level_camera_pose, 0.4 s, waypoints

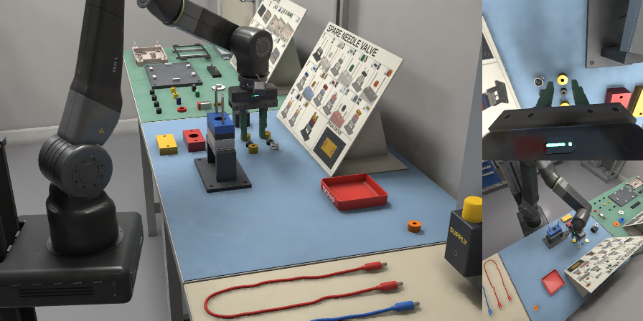R 23 549 1375, 0 100 0, -97 0 -24, 35. Base. Camera 598, -1 41 91, 100 1 0
R506637594500600500403500476035 B500500500

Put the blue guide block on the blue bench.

R503601589500600500403500476058
